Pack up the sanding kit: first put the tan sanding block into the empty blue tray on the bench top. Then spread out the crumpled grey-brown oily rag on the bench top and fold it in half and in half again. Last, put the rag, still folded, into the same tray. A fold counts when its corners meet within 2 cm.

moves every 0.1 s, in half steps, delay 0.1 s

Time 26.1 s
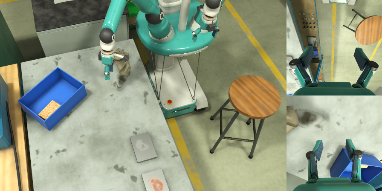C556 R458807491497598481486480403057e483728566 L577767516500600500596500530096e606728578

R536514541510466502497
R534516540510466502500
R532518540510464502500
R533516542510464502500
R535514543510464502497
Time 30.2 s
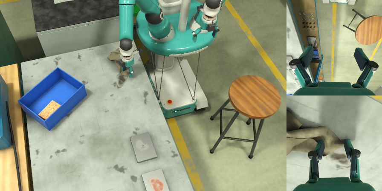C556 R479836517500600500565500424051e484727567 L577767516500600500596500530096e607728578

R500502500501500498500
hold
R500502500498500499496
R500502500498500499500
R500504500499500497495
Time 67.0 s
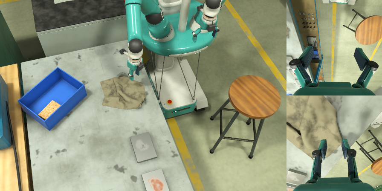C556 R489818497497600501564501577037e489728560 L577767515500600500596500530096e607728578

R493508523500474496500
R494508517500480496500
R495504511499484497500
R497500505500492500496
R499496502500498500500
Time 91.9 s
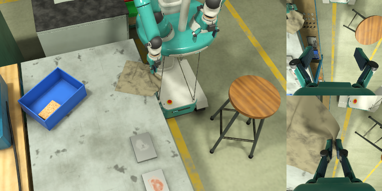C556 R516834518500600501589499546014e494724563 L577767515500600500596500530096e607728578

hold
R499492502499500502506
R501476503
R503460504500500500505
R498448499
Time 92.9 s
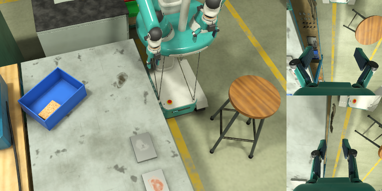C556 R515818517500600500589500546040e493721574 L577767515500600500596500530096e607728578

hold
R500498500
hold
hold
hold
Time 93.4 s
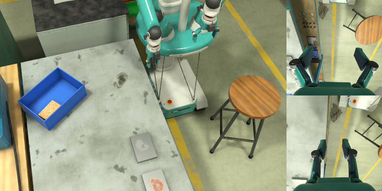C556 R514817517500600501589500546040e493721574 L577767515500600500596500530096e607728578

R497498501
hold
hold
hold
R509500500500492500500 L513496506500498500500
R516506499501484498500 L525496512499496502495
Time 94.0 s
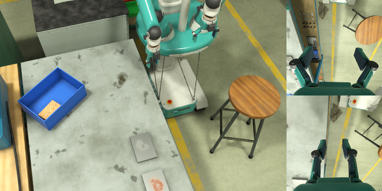C556 R514817517500600501589500546040e493721574 L578767516500600500595500530096e607728578

R524512500501478498500 L537492515499494502500
R530514501503472499500 L545490517499492502491
R532518502503468499500 L551490518500490504500
R533520500503466499500 L555492520500490504496
R533522500503464499500 L554496521499490502500
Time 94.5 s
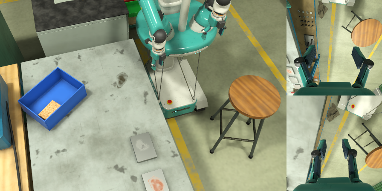C556 R522822517500600503574498567040e495722569 L589766520497600500593503537085e615724585

R531522499501464498500 L549496523499490502496
R529524499501464498500 L544494523501490503500
R529526499503464499500 L545494521501490503496
R530528497503466499500 L541496517499490502500
R530530497503466499500 L536496513499490502496
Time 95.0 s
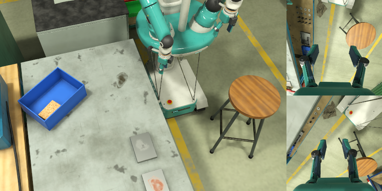C556 R531829516500600505546496588040e500724560 L603766526495600499589505545075e625721594

R527532495503464499500 L531496510498490504500
R525534494501464498500 L527496508500490504497
R523538493501466498500 L524494509501490503500
R523538493503466499500 L518494509501492503500
R520534494504466497500 L514496509499492502500
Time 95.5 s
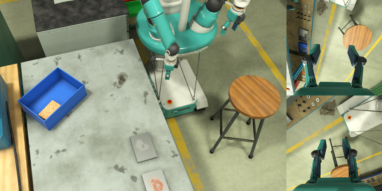C556 R538840514498600507514493599040e506729549 L611765529491600498584508554069e630720599

R517530497502464496500 L512496508499490502497
R516530499500464496500 L510494507501492503507
R519530498502466496500 L509496504501492503500
R516530494502466496500 L510496502501492503500
R512530494502464496500 L512496503500494504496
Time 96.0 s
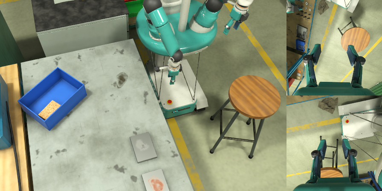C556 R543850513498600509480490598040e512735540 L614765530489599497579510560066e632720601

R512532493502464496500 L511496505498494504500
R517534493502466496500 L508498506499492502494
R516536494502466496500 L509498504501492503500
R515538496500466496500 L509498504501492503500
R515540496500466496500 L507496503501492503500
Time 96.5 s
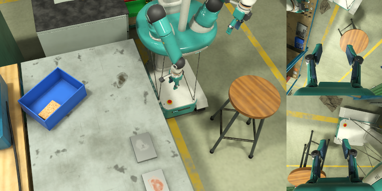C556 R548860511498599511448490585040e517742532 L617765531486599496574513566060e634720603

R514542493502464496500 L507496503501492503497
R513542491502464496500 L507496503501492503500
R513544491502466496500 L506496505501494503500
R511544490500466496500 L504496506501494503500
R510544487500466496500 L503496504499492502497
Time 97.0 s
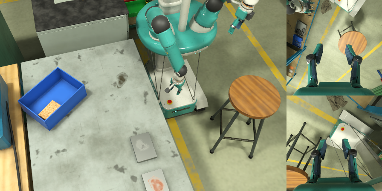C556 R552873509498599512422491562040e522753525 L619765532484599496569514571057e635720605

R511544490502464496500 L504496502499492502500
R512546493502464496500 L504496502501492503500
R511546492502466496500 L503496504500492504500
R509546491502466496500 L501496503500494504497
R508542493499470497500 L501496503499494502500
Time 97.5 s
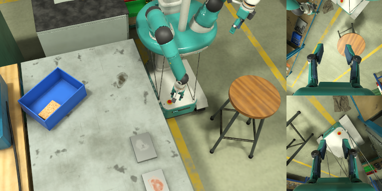C556 R555887506497599513406493533040e527765518 L619765532481598494563516576052e636720606

R508534493499474497500 L499496502500494500500
R507524494499480497500 L499496502502496501500
R504516497501486498500 L499498502501498503500
R503508499 L499498502499498502500
hold
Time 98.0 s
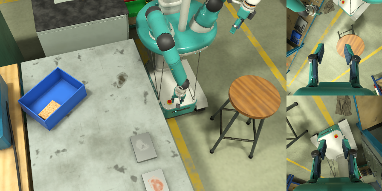C556 R556896505496599513401494513040e530774515 L619765532480598494560517578051e636720607

hold
hold
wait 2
L499494502
hold
hold
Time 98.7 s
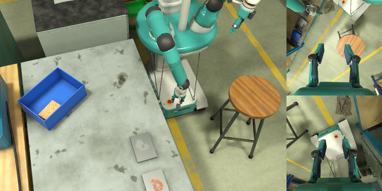C556 R557896505496599513401495513040e530774515 L619765532480598494559517579051e636720607

L499496502
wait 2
R500498500 L501498503
R500504500e500506500 L501502503e500506500
R499510502e500514500 L499510502e498514499
R499516502e500520500 L500518500e499522497
R500522500e500526500 L500524500e499528497
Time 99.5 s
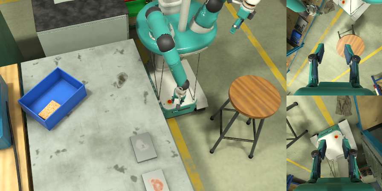C556 R557898505496599513401495513040e530776515 L619766533480598494559517579051e636721607

R500530500e500534500 L499530502e500534500
R500536500e500540500 L499536502e500538500
R499542502e501544498 L499542502e500540500
R499548502e501550498 L499548502e502540501
R500546500e501548498 L500544500e500540500
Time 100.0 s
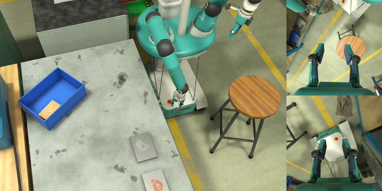C556 R557908505496599513401495513040e530786515 L619777533480598494559517579051e636731607

R500538500e500540500 L500536500e500540500
R500532500e499536502 L499534502e500540500
R500534500e499538502 L499534502e500540500
R500536500e500540500 L499536502e500540500
R500538500e500540500 L499538502e500540500
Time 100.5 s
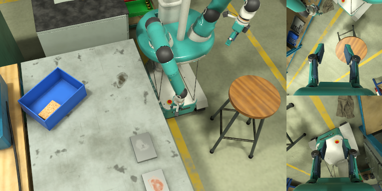C556 R557920505496599513401495513040e530798515 L619789533480598494559517579051e636742607

R500536500e500538500 L499536502e500540500
R499536502e500540500 L500536500e500540500
R499536502e500538500 L500536500e500540500
R500534500e500538500 L501534503e500540500
R500536500e500540500 L501536503e500540500
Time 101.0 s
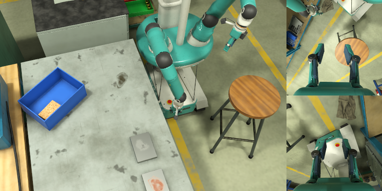C556 R557931505496599513401495513040e530809515 L619800532480598494559517579051e636753607

R500536500e500540500 L499538502e500540500
R500536500e500540500 L500536500e498540499
R500534500e500538500 L500534500e498540499
R500534500e500538500 L499534502e498540499
R499538502e500540500 L499538502e500540500
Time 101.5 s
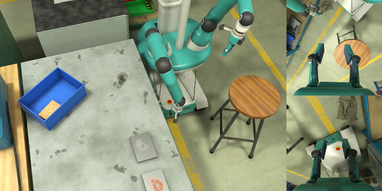C556 R557942505496599513401495513040e530820515 L619811533480598494559517579051e636764607

R499538502e500540500 L499538502e500540500
R500536500e500538500 L500536500e498540499
R500536500e500540500 L500536500e500540500
R500536500e500538500 L499536502e500540500
R500538500e500540500 L499536502e500540500
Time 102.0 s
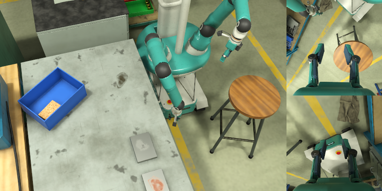C556 R557953505496599513401495513040e530832515 L619822532480598494559517579051e636776607

R500538500e500540500 L499538502e500540500
R499534502e500538500 L500536500e498540499
R499534502e499536502 L500534500e498540499
R500536500e500540500 L499536502e500540500
R500536500e500540500 L499536502e500540500
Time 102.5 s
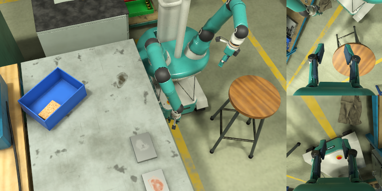C556 R556964505496599513401495513040e530843515 L619833533480598494559517579051e636787607

R500536500e500540500 L499536502e500540500
R500538500e500540500 L500538500e500540500
R500538500e500542500 L500538500e500540500
R500538500e500540500 L501536503e500540500
R500536500e500538500 L499536502e500540500
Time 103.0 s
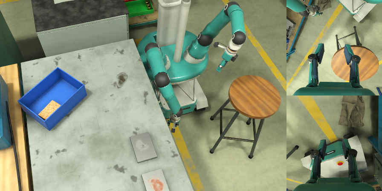C556 R557976505496599513401495513040e530854515 L619845532480598494559517579051e636798607

R500532500e499536502 L500532500e499540497
R500526500e498530504 L500526500e499540497
R499520502e498524504 L499520502e499534497
R499512502e499516502 L499512502e498522499
R500506500 L499506502
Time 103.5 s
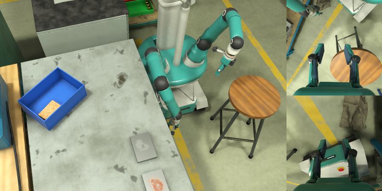C556 R556985505496599513401495513040e530863515 L619853533480598494559517579051e636809607

hold
hold
hold
R495510506498502499500
R490526513498504499503
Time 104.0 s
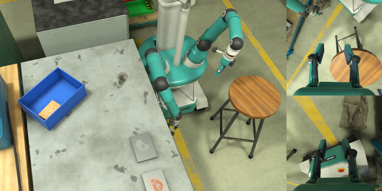C556 R556986505496599513401495514040e530864515 L619855533480598494559517579051e636810607

R485538522497506501503
R483542525496506500497
R483546525494506499500
R482550525496508500494
R483550523496508500500
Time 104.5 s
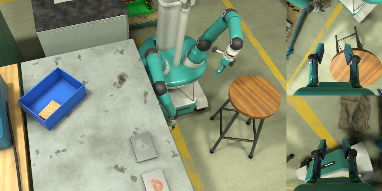C556 R552998511497599510402495519037e528872513 L619855533480598494559517579051e636810607

R483548523496508500500
R482548525496508500500
R479550525496506498500
R482548525496506498500
R485546522494508499503
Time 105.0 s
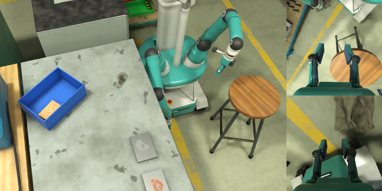C556 R547999518499600507404497526037e524886511 L619855533480598494559517579051e636810607

R485546522494508499503
R484548524496506500503
R483548523496506500495
R482548520496506500500
R485546517496504498500
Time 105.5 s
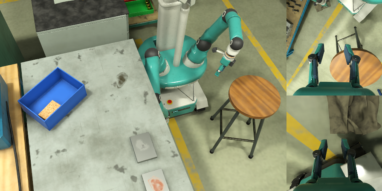C556 R542999524499600503405498533035e519900512 L619855533480598494559517579051e636810607

R490540515496504498500
R492530512496504500500
R493518510
R495508506498502499500
hold
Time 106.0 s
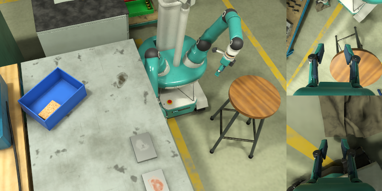C556 R539999527500600500407500536035e516911514 L619855533480598494559517579051e636810607

hold
hold
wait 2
R501496498
hold
hold
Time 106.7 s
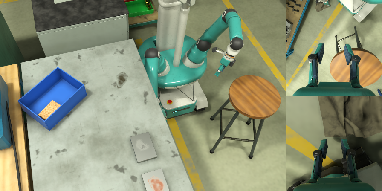C556 R539999527500600500407500536035e515912514 L619855533480598494559517579051e636810607

hold
R499526502
R499554502
R499554502
R499536502
R500522500
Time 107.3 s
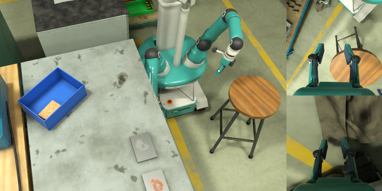C556 R539999528500600500407500536035e515921517 L619855533480598494559517579051e636810607

R501512498
hold
R498498499
hold
hold
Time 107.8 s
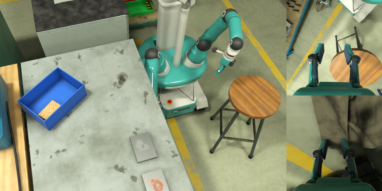C556 R539999528500600500407500536035e515924519 L619855533480598494559517579051e636810607

hold
R500498500
R500500500
R500502500
R500502500
R502502501
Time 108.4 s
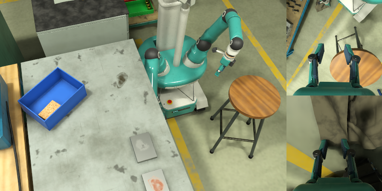C556 R539999527500600500407500536035e515925519 L619855533480598494559517579051e636810607

R502502501
hold
hold
hold
R499500502500500500494 L500496500
hold
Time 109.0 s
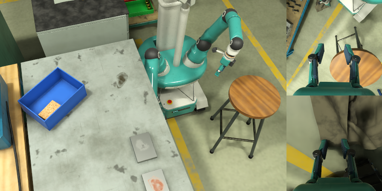C556 R539999527500600500407500536035e515925519 L619855533480598494559517579051e636810607

R502502501500500500490
hold
R499502502500500500496
R499500502
R499500502500500500496
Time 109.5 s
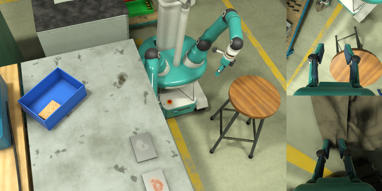C556 R539999527500600500407500536022e515925519 L619855533480598494559517579051e636810607

hold
R499502502500500500495
hold
R501502503500500500496
R502500501
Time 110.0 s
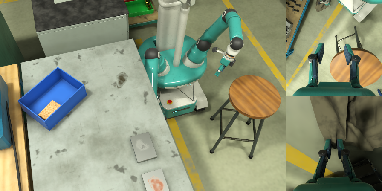C556 R539999527500600500407501536013e515925519 L619855533480598494559517579051e636810607

R502500501500500500497
hold
R499502502500500500497
hold
hold
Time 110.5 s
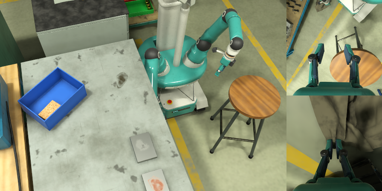C556 R539999527500600500407501536007e515925519 L619855533480598494559517579051e636810607

hold
R499500502
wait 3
R501502503
hold
hold
R500496500
R500492500
R500488500
R500478500
R501462498
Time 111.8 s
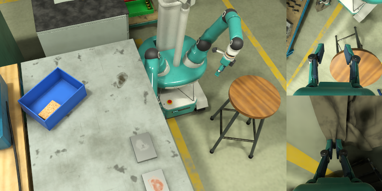C556 R539999528500600500407501536007e515924519 L619855533480598494559517579051e636810607

R502444496
R504426491502502501500
R510416483502506501500
R519414474500508500500
R527416466500510500500
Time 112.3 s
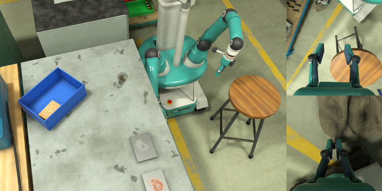C556 R540999525500600500408500538007e517908513 L619855533480598494559517579051e636810607

R532418466502510501500
R534418470502510501500
R538418480500510500500
R541416488500510500500
R545416495500512500500
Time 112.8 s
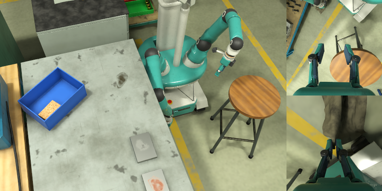C556 R549999517500600500412500547007e526885511 L619855533480598494559517579051e636810607

R547418498500510500500
R548420501502510501500
R547418504503510499500
R540416504501510498500
R533414500500510500500
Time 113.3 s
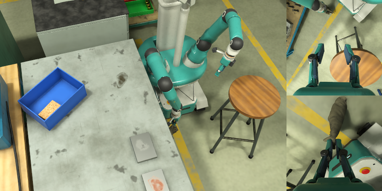C556 R562989517500600500417499555007e536863517 L619855533480598494559517579051e636810607

R521412497500512500500
R512410493500514500500
R504408491502514501500
R499406493502514501500
R496406494500516500500
